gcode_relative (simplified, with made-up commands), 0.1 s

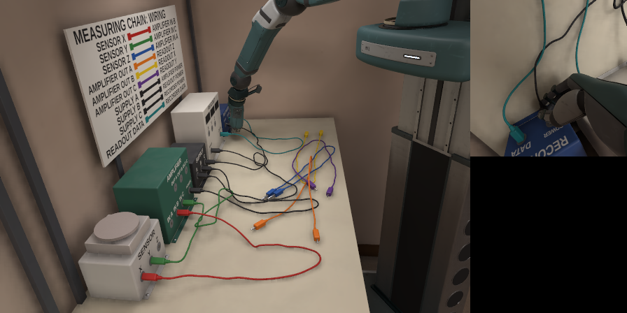R 286 -648 43, -4 -83 -56, 28 53 -80, 7, tips 16 37 124, 25 60 126, 6 57 126. Base. Camera 711 652 567, -28 -86 -44, -93 35 -9

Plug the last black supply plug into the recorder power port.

G91 G1 X1.4 Y-0.6 Z1.1 A0.0 B0.0 C0.0 S0.0
M100 (thumb) 0.8 2.3 -2.2
M100 (index) -0.7 -2.8 -1.4
M100 (middle) -0.4 -1.1 -1.1
M100 (base) -0.2 0.0 0.0
